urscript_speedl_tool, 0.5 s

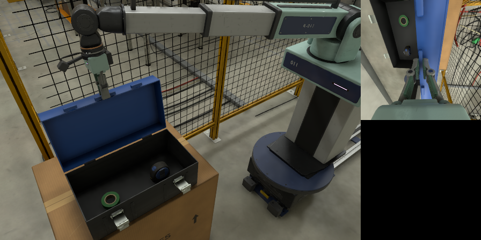R -243 496 709, 7 99 -10, -56 12 82, 8. Camera 1394, 0 65 76, 100 0 0

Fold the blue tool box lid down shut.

speedl(in_tool([0.006, -0.094, 0.009, -0.41, 0.00, 0.02]), a=5)
rq_move(255)
